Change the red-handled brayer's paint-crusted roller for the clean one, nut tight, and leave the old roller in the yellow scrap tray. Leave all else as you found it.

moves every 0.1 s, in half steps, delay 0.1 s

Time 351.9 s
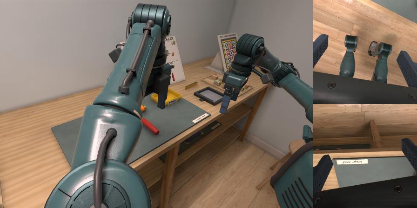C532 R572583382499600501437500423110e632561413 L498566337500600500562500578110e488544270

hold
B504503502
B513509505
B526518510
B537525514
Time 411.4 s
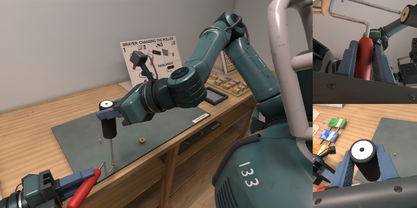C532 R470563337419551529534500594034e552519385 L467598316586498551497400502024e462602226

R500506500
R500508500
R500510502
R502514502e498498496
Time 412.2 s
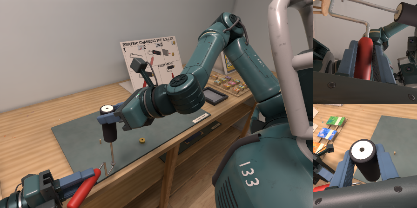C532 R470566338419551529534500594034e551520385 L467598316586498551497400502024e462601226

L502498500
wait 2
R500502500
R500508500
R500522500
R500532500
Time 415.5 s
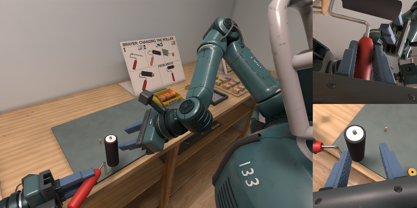C532 R482587339429566525512476596045e552522388 L468598316586498551497400502024e462601226

R519534556533438441500e543500527
R519538558527434445500e531520533
R521544560523428446500
R521546560517426448500
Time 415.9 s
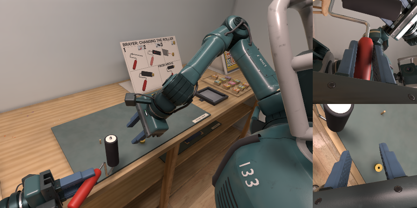C532 R487593351452586517457460581045e561523395 L468598316586498551497400502024e462602226

R521546560513422450500
R521548560507420452500e497560532
R521550554501424456500
R517548542497434462500
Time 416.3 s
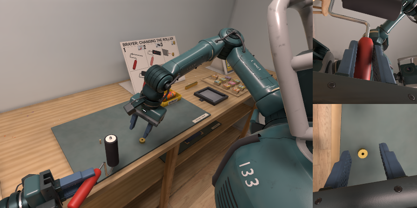C532 R491603363480598506411480540045e563534403 L468598316586498551497400502024e462601226

R510538524497452474500
R506526510498470486500
R504512504500486494500
R502504502
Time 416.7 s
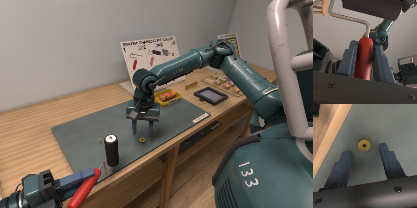C532 R494612369499600500400499505045e559542405 L468598316586498551497400502024e462601226

hold
hold
R498506500500502500493
R498512500
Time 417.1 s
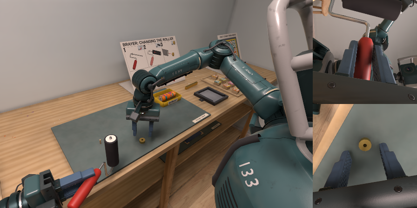C532 R494612370501600500400500503045e559542404 L468598316586498551497400502024e462601226

R500520500
R500526500
R500530500
R500528500
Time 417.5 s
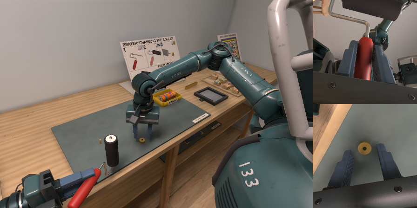C532 R494616370501600501400501504038e558544405 L468598316586498551497400502024e462601226

R500520500
R500512500
hold
R500502500
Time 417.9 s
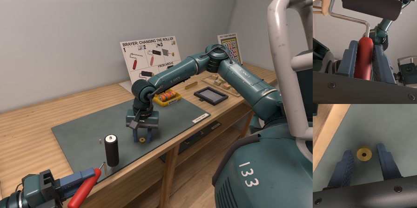C532 R494621370501600500400501504038e557546405 L468598316586498551497400502024e462601226

R500500500500500500473
hold
hold
hold
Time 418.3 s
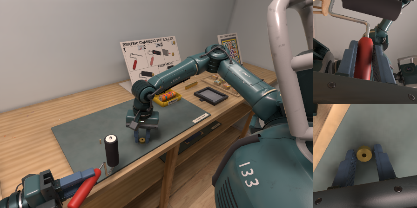C532 R494621370501600500400501504023e557546405 L468598316586498551497400502024e462601226

hold
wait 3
R500492500500496500500
R498482498500488500500
R496464492500474500500
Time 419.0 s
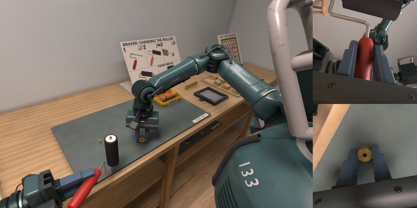C532 R494620370501600500400501503022e557546405 L468598316586498551497400502024e462601226

R492448484500458500500e496476490
R481428472500438500500e488470482
R475418462500422500500e476472474
R471412455500410500500e469474469
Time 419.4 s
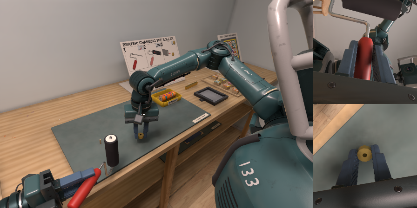C532 R492610366500600501404500474022e556542403 L468598316586498551497400502024e462601226

R469412451500402500500e465476465
R467414449500400500500e461478461
R469418447500402498500e459480457
R467432445500406500500e457486453
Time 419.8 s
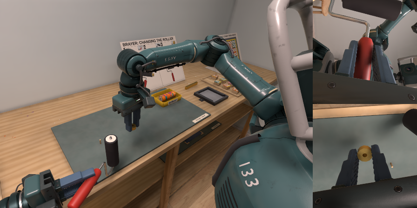C532 R485591356500600501443500418022e549537396 L468598316586498551497400502024e462601226

R465448441498412500500e455492451
R463472439498420500500e453500449
R465490443500430500500
R471504455500446500500
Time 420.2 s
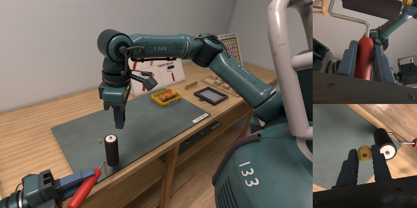C532 R477580342501600500509500400022e537535383 L468598316586498551497400502024e462601226

R481506468500464500500
R490508482500480500500
R496506492
hold
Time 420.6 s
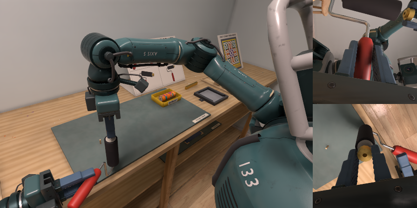C532 R474581337501600500532500405022e534536379 L468598316586498551497400502024e462601226

R500502500
hold
hold
R502504500498500502500
R502506502498500504500
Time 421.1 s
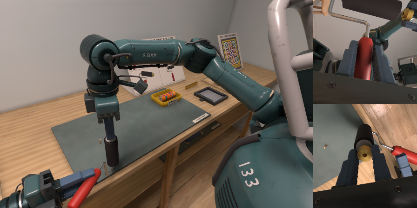C532 R473582336501600500532500405022e534537379 L468598316586498551497400502024e462601226

R502508502
R500506500
R500506500
R500504500500508500500
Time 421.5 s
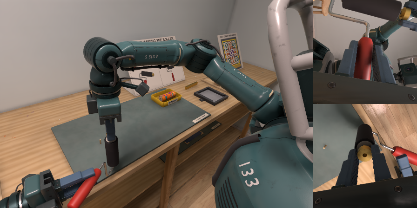C532 R474583337499600499532499405022e534538380 L468598316586498551497400502024e462601226

R500502500500548500500
R500500500500592500500
R500500500500616500500e508476494 L500498500
R500500500500620498500
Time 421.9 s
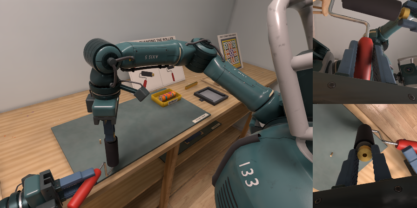C532 R474584337499600499499499400022e535537380 L468598316586499551497400502024e462601226

R500500500500620498500
R500500500498622500500
R500500500498622500500e510474492
R500500500498620500500
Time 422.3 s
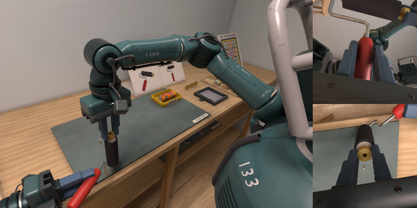C532 R474584337499600500423499437022e536532379 L468598316586499551497400502024e462601226

R500500498498620500500
R500500498498620500500
R500500500498620500500e510470484
R500500500498622500500
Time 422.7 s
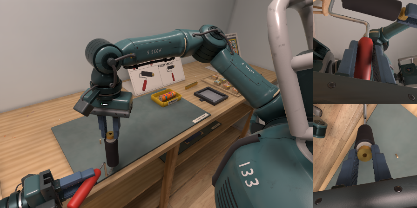C532 R474584336499600499402500519022e538527377 L468598316586499551497400502024e462601226

R500500500498622500500
R500500500498622500500
R500500498498620498500e507470474
R500500498498620498500
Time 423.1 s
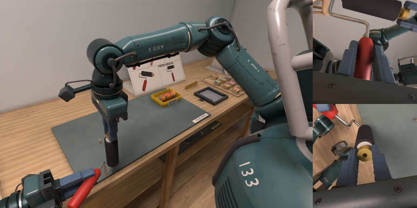C532 R474584337499600499462501593022e541519372 L468598316586499551497400502024e462601226

R500500500498620498500
R500500500498620500500
R500500500500622500500e509472462
R500500500498622498500
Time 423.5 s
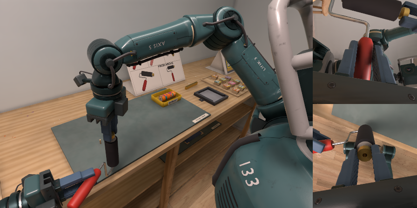C532 R473584337499600499547502588022e543513365 L468598316586499551497400502024e462601226

R500500500498620500500
R500500500498620500500e502490480
R500500500498620500500e498498494
R500500500498622498500e496504500 L500498500502500498500
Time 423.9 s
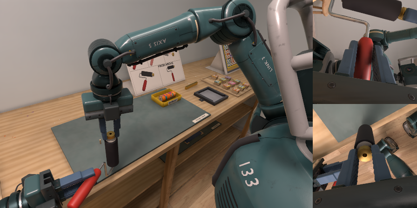C532 R474584337498600499595502530022e544511360 L468598316586499551497400502024e462601226

R500500500498622498500
R500500500498612500500
R500500500500572500500 L500498500
R500500500500528500500
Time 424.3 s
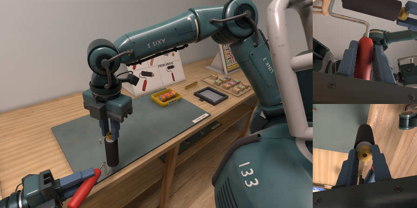C532 R473584337498600499581501442022e544509356 L468598316586499551497400502024e462601226

hold
hold
R500500500500500500515
R500500500500500500510
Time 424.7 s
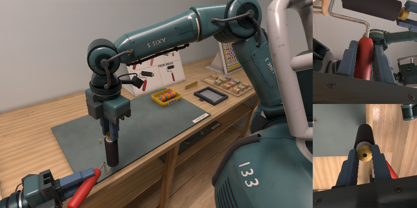C532 R473584337498600499578501437023e544509356 L468598316586498551497400502024e462602226

hold
hold
R500500500500474500500
R500500500502428500500
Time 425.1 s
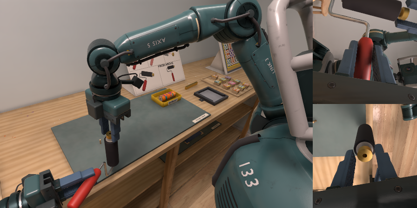C532 R473584337498600499578501437032e544509356 L468598316586498551497400502024e462602226

R500500500502396500500
R500500500500384500500
R500500500500382500500
R500500500500382500500
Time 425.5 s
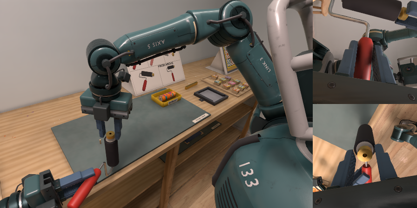C532 R473584337499600499600501497032e543513363 L468598316586498551497400502024e462602226

R500500500500382500500
R500500500500382502500
R500502500500380502500e494520524
R502500500502382502500
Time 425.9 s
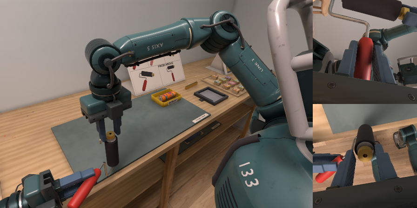C532 R473584337500600499567501574032e541519370 L468598316586498551497400502024e462602226

R502500500502382500500
R500500500502382500500
R498500500500382500500
R500500498500382500500
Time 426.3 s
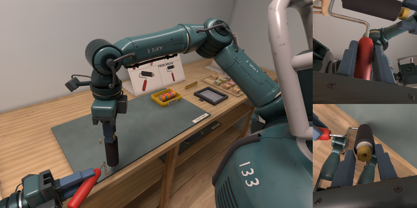C532 R473584337500600500477500597032e538525375 L468598316586498551497400502024e462601226

R500500500500382502500e494522514
R500500500500382502500
R502500500502382500500
R502500500502382500500
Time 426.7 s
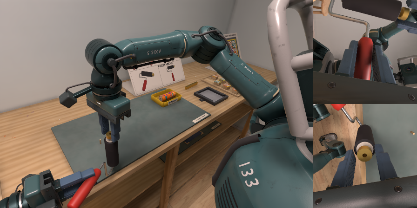C532 R474584336499600500417500555032e537529378 L468598316586498551497400502024e462602226

R500500500500382500500
R500502500500382500500e494518508
R500502500502380502500
R500500498502382502500
